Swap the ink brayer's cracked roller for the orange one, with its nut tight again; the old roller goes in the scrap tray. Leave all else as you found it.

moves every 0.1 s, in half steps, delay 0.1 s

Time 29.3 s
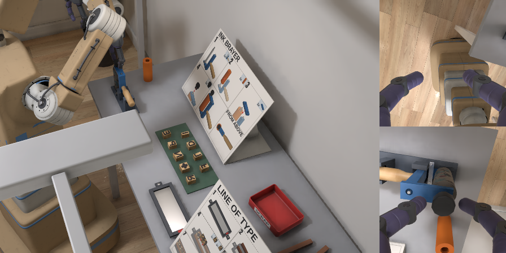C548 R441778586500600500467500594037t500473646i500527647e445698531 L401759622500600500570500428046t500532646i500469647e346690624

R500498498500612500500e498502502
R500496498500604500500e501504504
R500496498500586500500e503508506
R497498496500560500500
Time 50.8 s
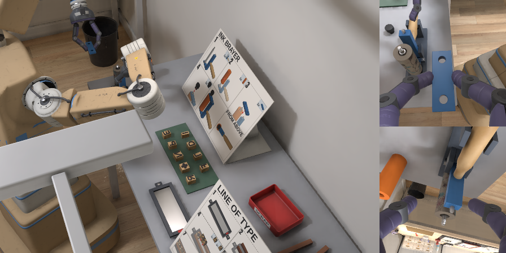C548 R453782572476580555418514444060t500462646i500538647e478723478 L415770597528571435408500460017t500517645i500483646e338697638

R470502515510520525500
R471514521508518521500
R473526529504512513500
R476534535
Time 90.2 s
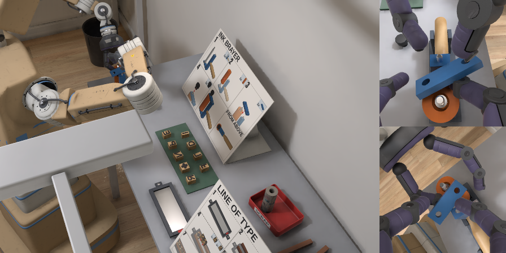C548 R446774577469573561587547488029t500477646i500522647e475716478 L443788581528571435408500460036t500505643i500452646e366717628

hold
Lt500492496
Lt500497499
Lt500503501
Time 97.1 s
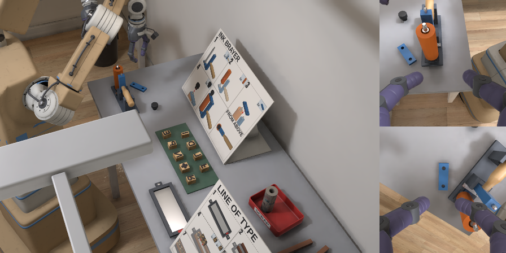C548 R462774591500600500447500415029t500477646i500522647e442701537 L423774609528571435408500460046t500532646i500469647e344705640

hold
hold
R499500492 L499498496
R499502492 L499498494
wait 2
R499498496
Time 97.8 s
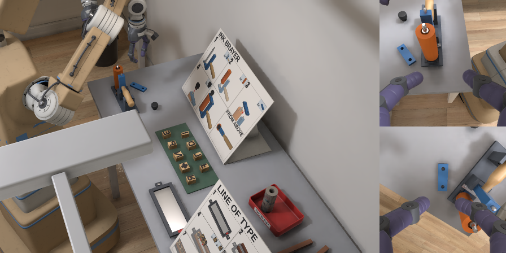C548 R462774590500600500447500415029t500477646i500522647e443701536 L423775609528571435408500460046t500532646i500469647e345705640

hold
Rt500495502i500506502
Rt500480505i500521504
Rt500463504i500537503
Rt500457498i500543498
Rt500472496i500533496
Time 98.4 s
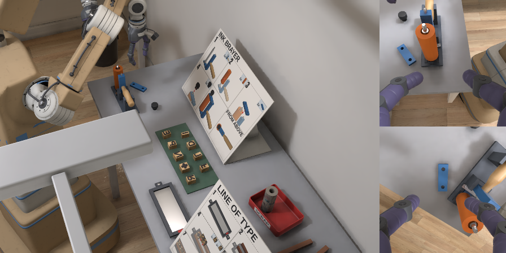C548 R462774590500600500447500415068t500457651i500541651e443701536 L423775609528571435408500460046t500532646i500469647e345705640

Rt500483496
Rt500493498
hold
Rt500504500i500497500
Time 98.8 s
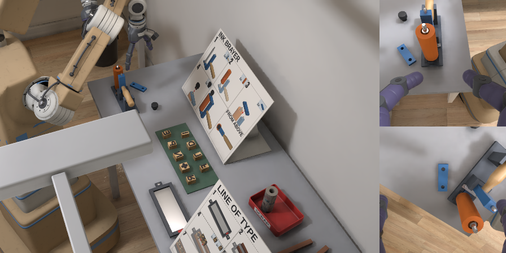C548 R462774590500600500447500415126t500425647i500573647e443701536 L423775609528571435408500460046t500532646i500469647e345705640

Rt500513500i500489500
hold
Rt500510499i500490499
Rt500507499i500490499
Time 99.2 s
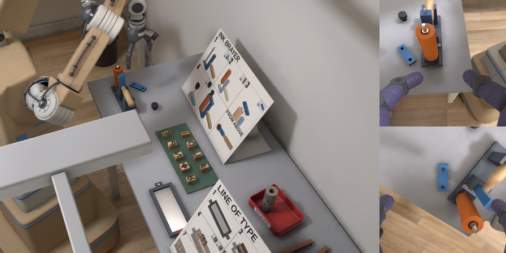C548 R462774590500600500447500415111t500436647i500564647e443701536 L423775609528571435408500460046t500532646i500469647e345705640

Rt500506500i500490500
Rt500505500i500489500
Rt500506500i500488499
Rt500507500i500489496
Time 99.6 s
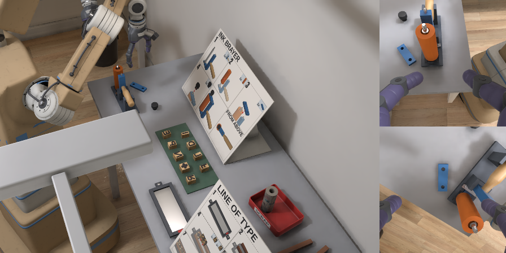C548 R462774590500600500447500415092t500444646i500552647e443701536 L423775609528571435408500460046t500532646i500469647e345705640

Rt500508500i500488490
Rt500508499i500487485
Rt500508496i500489488
Rt500508493i500491493
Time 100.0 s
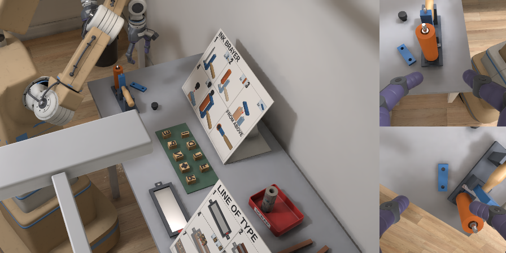C548 R462774590500600500447500415062t500455645i500533635e443701536 L423775609528571435408500460046t500532646i500469647e345705640

Rt500508490i500497498
Rt500512488i500497500
Rt500510491i500498500
Rt500508495
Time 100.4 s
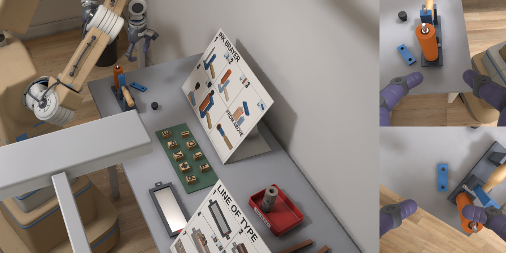C548 R462774590500600500447500415046t500465635i500528631e443701536 L423775609528571435408500460046t500532646i500469647e345705640

Rt500501502i500495498
Rt500493505i500499500
Rt500498499
Rt500502497
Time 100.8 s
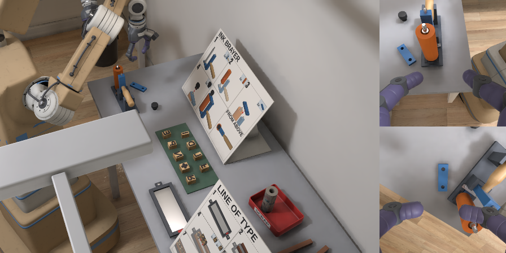C548 R462774590500600500447500415040t500468634i500525630e443701536 L423775609528571435408500460046t500532646i500469647e345705640

hold
hold
Rt500503499
hold
R497504496
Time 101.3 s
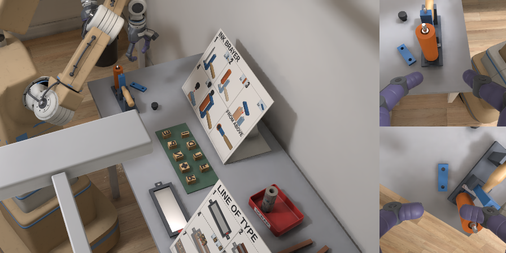C548 R462774590500600500447500415036t500473630i500525631e443701536 L423775609528571435408500460046t500532646i500469647e345705640

R497514496
R499534496
R499552496 L500498498
R497572496
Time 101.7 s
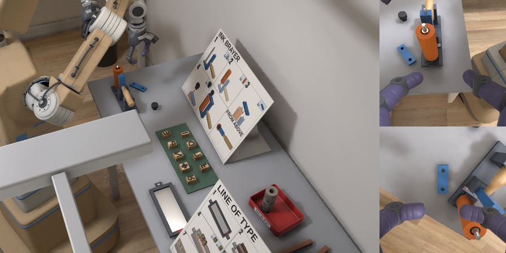C548 R462781590500600500447500415035t500474630i500525631e447704536 L423775609528571435408500460046t500532646i500469647e345705640

R495588495
R497588494
R499572496
R499552496
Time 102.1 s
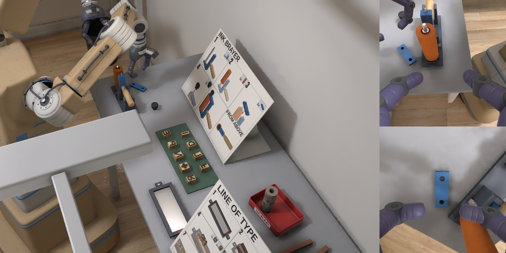C548 R462797590500600500447500415035t500474630i500525631e452711536 L423775609528571435408500460046t500532646i500469647e345705640

R497534496
R498514498
hold
hold
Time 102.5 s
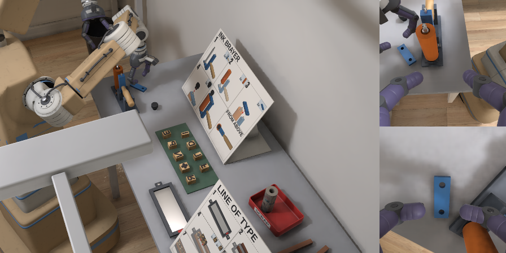C548 R462803590500600500447500415035t500474630i500525631e454716537 L423775609528571435408500460046t500532646i500469647e345705640

R499498496
hold
R499500496
R500508498500498500500
R502518498500494500500
R504530497500488500500
R503538495500488500500
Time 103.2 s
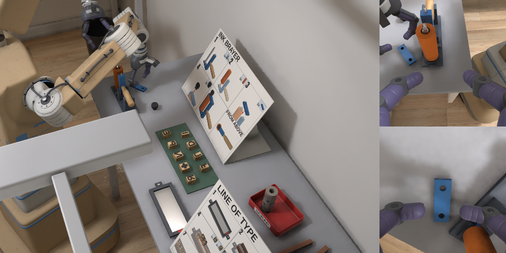C548 R463807590500600500451500413035t500474630i500525631e455718537 L423775609528571435408500460046t500532646i500469647e345705640

R500540498500492500500
R500534500
R500528498
R499518496
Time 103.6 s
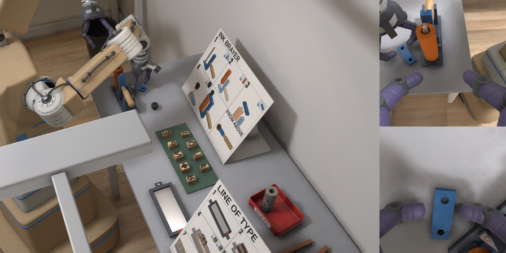C548 R463814590500600499454499411035t500474630i500525631e456722539 L423775609528571435408500460046t500532646i500469647e345705640

hold
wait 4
R498496498
hold
hold
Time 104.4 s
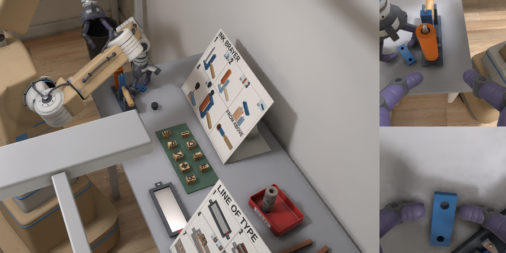C548 R463816590500600500454500411035t500474630i500525631e456724539 L423775609528571435408500460046t500532646i500469647e345705640

hold
R500498498
hold
R498500498
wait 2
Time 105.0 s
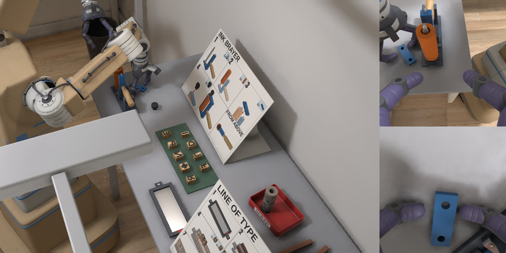C548 R463816590500600500454500411035t500474630i500525631e456724539 L423775609528571435408500460046t500532646i500469647e345705640

R499498496
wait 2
Rt500503500i500496500
Rt500504500i500495500
Ri500495500
Rt500503500i500495500
Rt500503500i500495500
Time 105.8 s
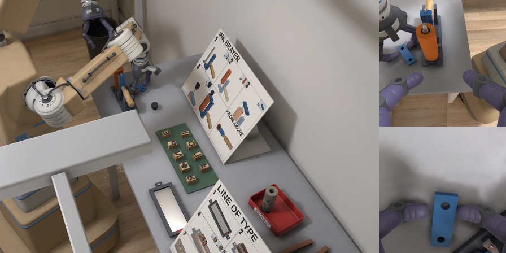C548 R463816590500600500454500411027t500477630i500521631e456724539 L423775609528571435408500460046t500532646i500469647e345705640

Ri500495500
Rt500503500i500495500
R498498498t500499500i500498499
R498500498t500501498i500496497
Rt500503498i500494497
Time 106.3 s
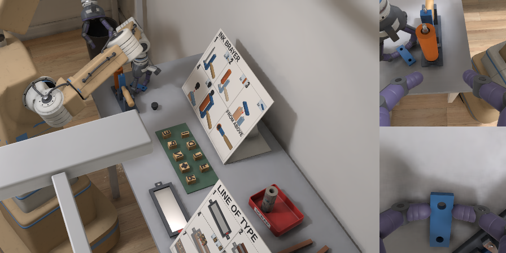C548 R463816590500600500454500411021t500479630i500517631e456724539 L423775609528571435408500460046t500532646i500469647e345705640

Ri500495498
Rt500504499i500494498
R499500496t500504499
hold
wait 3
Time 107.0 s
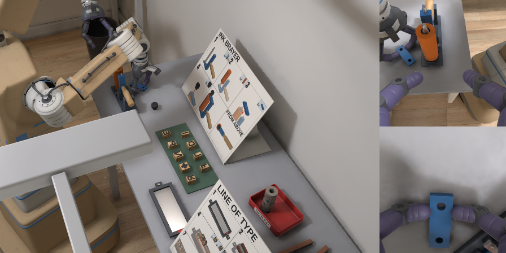C548 R463817590500600500454500411019t500480629i500516630e456724539 L423775609528571435408500460046t500532646i500469647e345705640

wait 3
R499494496t500505498i500493497
R499488496t500508497i500489495
R500484498i500487494
R500482498t500509496
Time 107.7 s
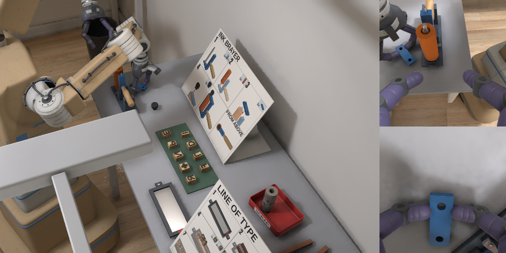C548 R463816590500600500454500411019t500480629i500516630e456724539 L423775609528571435408500460046t500532646i500469647e345705640

R498482498
R497478496
R499468496i500486493
R499460496
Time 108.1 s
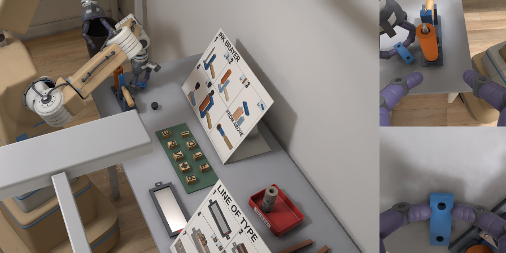C548 R463812590500600500454500411018t500481629i500516630e456722538 L423775609528571435408500460046t500532646i500469647e345705640

R500464498
R498474498
R498484498
hold
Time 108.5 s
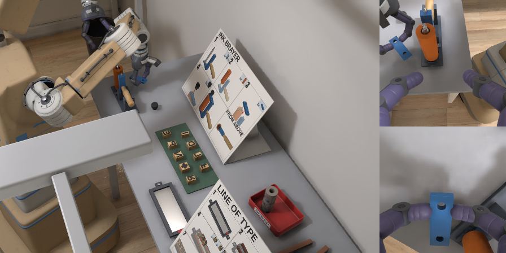C548 R463806590500600500454500411018t500481630i500516630e455718537 L423775609528571435408500460046t500532646i500469647e345705640

hold
hold
R497488496
R497472496
R497448496
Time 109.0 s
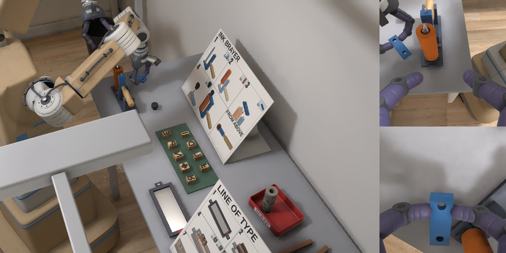C548 R463804590500600500454500411018t500481630i500516630e454717537 L423775609528571435408500460046t500532646i500469647e345705640

R497428494
R492410491500506500500
R485402486500514500500
R474412482502524502500
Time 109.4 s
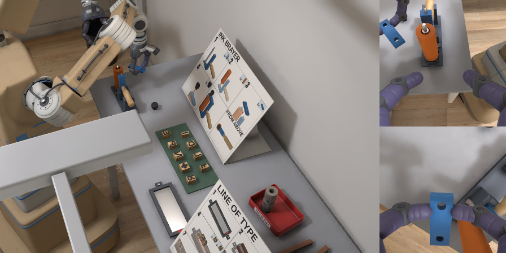C548 R462787589500600500450500413018t500481630i500516630e450707534 L423775609528571435408500460046t500532646i500469647e345705640

R467428475502532502500e487454472
R463452472502538502500e494462469
R462474468501540504500e503472469
R460490469503540504500e513488471
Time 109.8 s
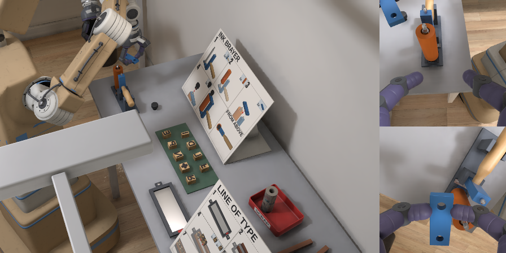C548 R455776584499600503430502429018t500481630i500516630e450698527 L423775609528571435408500460046t500532646i500469647e345705640

R460496471503540504500e515492473
R463500472503538504500e512494477
R463500474501534504500e513496481
R472508479501526504500e514506489
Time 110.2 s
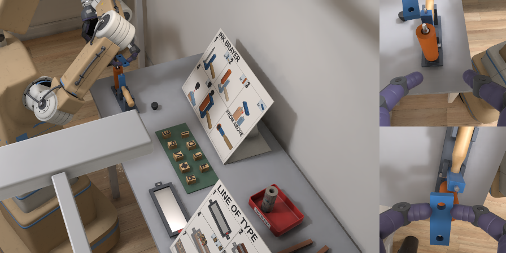C548 R447776579499600505414501450018t500481630i500516630e453696521 L423775609528571435408500460046t500532646i500469647e345705640

R481514487500518502500
R490522492500510502500
R495522497
R498514498
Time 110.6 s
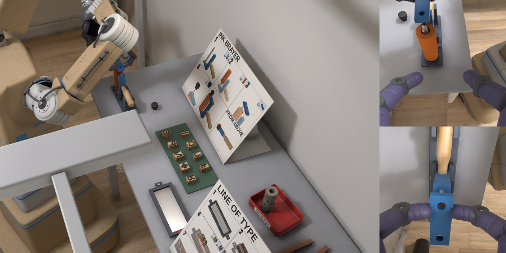C548 R445780577498600505410501457018t500481630i500516630e455698520 L423775609528571435408500460046t500532646i500469647e345705640

hold
hold
hold
R500500498
R500504500
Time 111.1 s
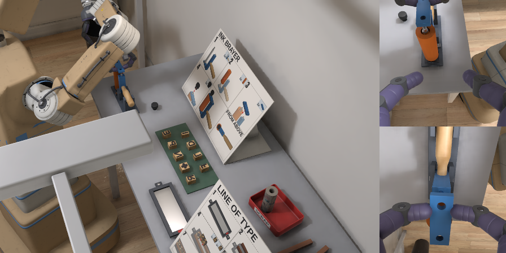C548 R445781577498600505410500457018t500481630i500516630e456699520 L423775609528571435408500460046t500532646i500469647e345705640

R500506500
R500508500
R500510498
R499512496
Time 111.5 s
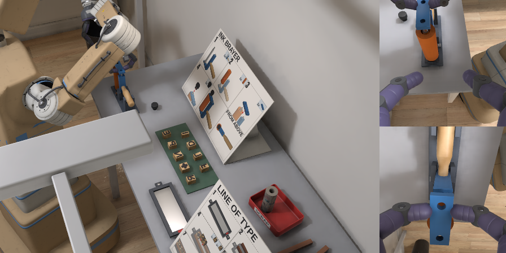C548 R445783578498600505410500457018t500481630i500516630e456700521 L423775609528571435408500460046t500532646i500469647e345705640

R499510496
R500510498
R500508498
R500508498
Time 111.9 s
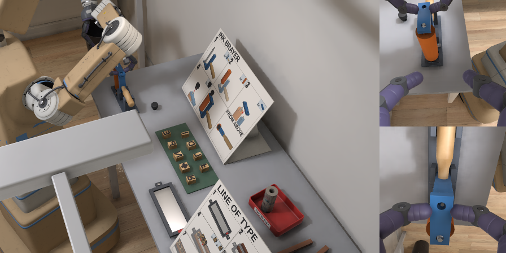C548 R445786578498600505410500457018t500481630i500516630e457701521 L423775609528571435408500460046t500532646i500469647e345705640

hold
R498502498
R498498498
hold
